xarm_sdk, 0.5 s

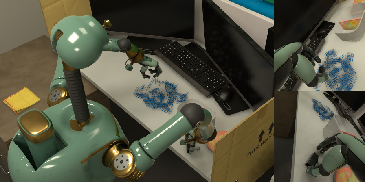R 411 -101 774, -15 10 -98, 58 81 -1, 46, tips 13 11 105, 18 69 105, 3 69 105. L 476 185 901, 0 0 -100, -88 47 0, 4, tips 15 -28 91, 15 -51 92, 6 -36 62. Camera -259 -736 1888, 43 61 -67, 77 -63 -8
right.set_servo_cartesian([411.3, -100.7, 773.6, -179.7, -10.3, 144.3])
right.set_gripper_position(482)
right.move_thumb(12.8, 10.6, 104.5)
right.move_index(17.7, 69.1, 105.5)
right.move_middle(3.5, 68.7, 105.2)
left.set_servo_cartesian([475.8, 184.9, 901.2, -180.0, -0.1, -117.8])
left.set_gripper_position(39)
left.move_thumb(14.8, -27.5, 90.6)
left.move_index(15.5, -51.2, 92.0)
left.move_middle(5.5, -36.4, 62.3)

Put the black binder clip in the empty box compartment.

right.set_servo_cartesian([411.2, -101.4, 763.2, -179.7, -10.2, 144.3])
right.set_gripper_position(450)
right.move_thumb(12.8, 14.9, 104.5)
right.move_index(17.7, 65.1, 105.5)
right.move_middle(3.5, 64.4, 105.5)
left.set_servo_cartesian([475.1, 185.1, 901.6, -179.9, -0.1, -117.8])
left.set_gripper_position(37)
left.move_thumb(14.7, -27.3, 90.6)
left.move_middle(5.5, -36.4, 62.1)
